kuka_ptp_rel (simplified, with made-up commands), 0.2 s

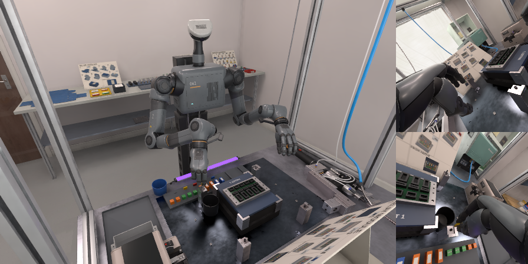R joints 14 21 -26 117 -7 -101 57, 540 -198 125, 0 -1 -100, 88 -47 0, 0, tips 15 41 123, 24 54 125, 6 45 64, -14 43 57. L joints -4 13 -2 130 29 -61 -11, 549 205 163, 42 -20 -88, -81 35 -47, 55, tips 17 -11 124, 27 -82 125, 6 -83 125, -16 -84 121. Torso joints 672. Base. Camera 1126 -445 692, -82 33 -47, 38 92 -3

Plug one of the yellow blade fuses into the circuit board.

R: PTP_REL {A1 7.43, A2 -2.63, A3 -2.33, A4 -7.38, A5 0.65, A6 -0.67, A7 2.31}
L: PTP_REL {A1 0.00, A2 -0.01, A3 -0.03, A4 0.02, A5 -0.05, A6 -0.01, A7 0.02}
L: GRIP(55.2)
